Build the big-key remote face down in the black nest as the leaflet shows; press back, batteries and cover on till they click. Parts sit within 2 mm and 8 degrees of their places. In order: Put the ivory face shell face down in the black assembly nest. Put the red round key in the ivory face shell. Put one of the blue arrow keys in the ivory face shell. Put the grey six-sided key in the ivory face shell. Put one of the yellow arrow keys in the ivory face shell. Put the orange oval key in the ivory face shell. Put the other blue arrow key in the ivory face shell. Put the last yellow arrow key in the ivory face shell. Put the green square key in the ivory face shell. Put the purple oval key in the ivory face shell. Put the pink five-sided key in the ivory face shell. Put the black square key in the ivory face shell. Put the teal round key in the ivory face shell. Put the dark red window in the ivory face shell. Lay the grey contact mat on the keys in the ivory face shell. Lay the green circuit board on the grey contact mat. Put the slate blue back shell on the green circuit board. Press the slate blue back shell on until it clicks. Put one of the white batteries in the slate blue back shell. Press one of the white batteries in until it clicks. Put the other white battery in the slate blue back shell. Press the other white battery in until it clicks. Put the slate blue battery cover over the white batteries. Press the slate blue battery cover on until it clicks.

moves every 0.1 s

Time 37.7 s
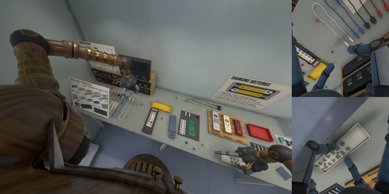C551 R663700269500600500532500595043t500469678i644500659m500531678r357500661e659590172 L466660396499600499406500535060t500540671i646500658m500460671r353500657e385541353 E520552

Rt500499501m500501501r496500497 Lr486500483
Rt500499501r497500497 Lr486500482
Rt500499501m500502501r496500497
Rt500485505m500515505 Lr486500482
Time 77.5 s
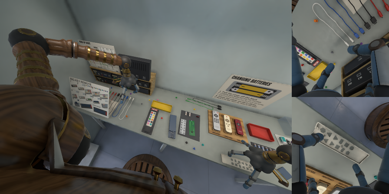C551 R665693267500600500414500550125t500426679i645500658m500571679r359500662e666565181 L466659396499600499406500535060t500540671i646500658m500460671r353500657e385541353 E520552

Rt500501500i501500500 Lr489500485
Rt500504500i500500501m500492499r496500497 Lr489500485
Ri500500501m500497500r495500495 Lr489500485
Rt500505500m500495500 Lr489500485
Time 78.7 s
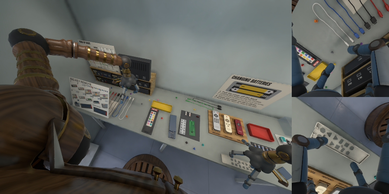C551 R665694267500600500414500550097t500441679i646500658m500558679r354500658e666565181 L466659396499600499406500535060t500540671i646500658m500460671r353500657e385541353 E520552

Rt500505500m500496500 Lr489500485
Rt500503499m500496499 Lr489500485
Rt500501500m500499500 Lr489500485
Rt500502500m500497500 Lr489500485
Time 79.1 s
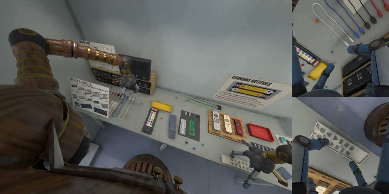C551 R665694267500600500414500550089t500445678i646500658m500554679r355500659e666565181 L466659396499600499406500535060t500540671i646500658m500460671r353500657e385541353 E520552

Rt500505499i498500502m500492498r501500501 Lr489500485
Rt500503500i500500499m500497500r499500499 Lr489500485
R500500500t500504500m500496500 Lr489500485
Rt500503501m500498501 Lr489500485
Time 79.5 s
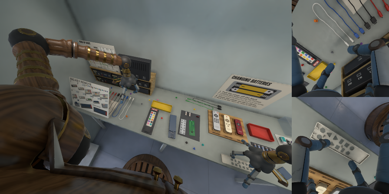C551 R666694267500600500414500550080t500449678i642500661m500549678r356500659e666565181 L466659396499600499406500535060t500540671i646500658m500460671r353500657e385541353 E520552

Rt500504501i503500497m500496501 Lr489500485
Rt500504500 Lr489500485
Rt500504499i504500496m500495499r499500499 Lr489500485
Rt500502500i503500497m500499500r498500498 Lr489500485
Rt500501500i505500496m500498498 Lr489500485
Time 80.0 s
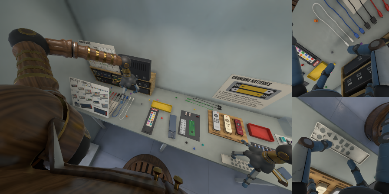C551 R665694267500600500414500550070t500454678i640500663m500544678r356500660e666565181 L466659396499600499406500535060t500540671i646500658m500460671r353500657e385541353 E520552

R499500499t500505493m500496493 Lr489500485
Rt500505493 Lr489500485
Rt500505493m500496493 Lr489500485
Rt500501500m500498499r498500498 Lr489500485
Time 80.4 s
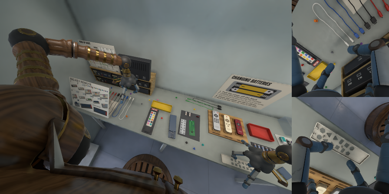C551 R665694267500600500414500550060t500460671i644500659m500539671r357500660e666565181 L466659396499600499406500535060t500540671i646500658m500460671r353500657e385541353 E520552

Rt500504498i499500500m500494497r500500499 Lr489500485
Rt500502498i502500498m500499498r497500497 Lr489500485
Rt500504493m500497494 Lr489500485
R499500500t500503494m500498494r495500495 Lr489500485
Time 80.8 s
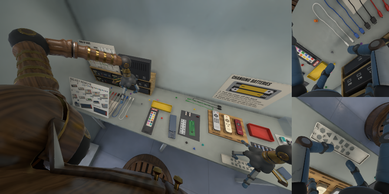C551 R665694267500600500414500550052t500464667i643500661m500536667r358500661e666565181 L466659396499600499406500535060t500540671i646500658m500460671r353500657e385541353 E520552

Rt500503495m500497495 Lr489500485
Rt500502497m500497497 Lr489500485
Rt500502498 Lr489500485
Rt500500502i502500498m500497498r495500496 Lr489500485
